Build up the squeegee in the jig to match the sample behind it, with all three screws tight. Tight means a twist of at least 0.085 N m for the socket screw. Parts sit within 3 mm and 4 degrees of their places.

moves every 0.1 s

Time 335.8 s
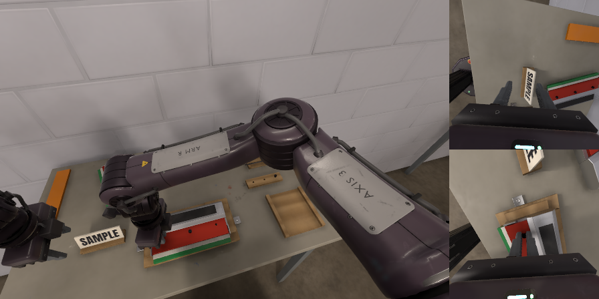C546 R455644302500600500505500600009e524549307 L401627292495599515472484595051e370554218

R501500499500554500500e498500499
R501500499500554500500e498502500
R501500499500554500500
R501500499500550500515
R501500499500531500505
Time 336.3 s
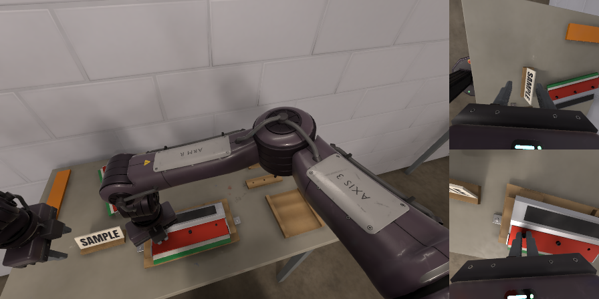C546 R455645302500600500585500553009e525554308 L401627292496599515472484595051e370554218

hold
hold
R501499499501500500500
hold
R502499499
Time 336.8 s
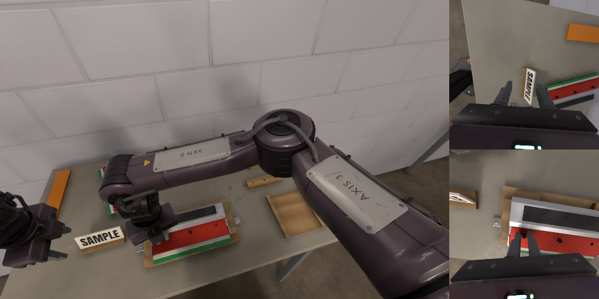C546 R455645302501600500587499550014e525555307 L401627292496599515472484595051e370554218

hold
hold
hold
R501499499500477500500e496492499
R501499499500454500500
R501499499500447500500
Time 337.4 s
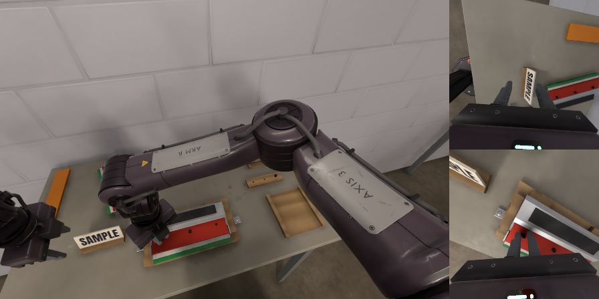C546 R455644302500600501557499582014e524550307 L401626292496599515472484595051e370554218

R501499499499446500500e493482496
R502499499499446500500
R501499499500446500500
R501500498500446500500
R501499499500446500500
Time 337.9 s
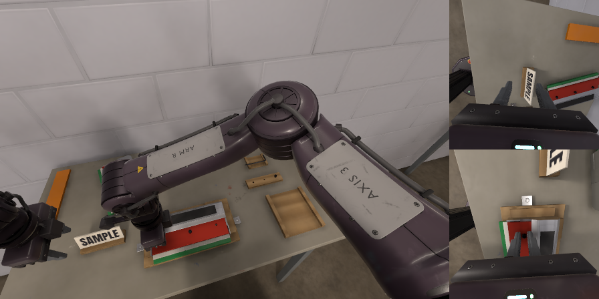C546 R455645302501600500458500591014e522542305 L401627292495599515472484595051e370554218

R501499500500446501500e497491497
R501499499500446501500e499498499
R502499499500446500500e499503500
R502499499500446500500e498500499
R501500499500446500500e498500499
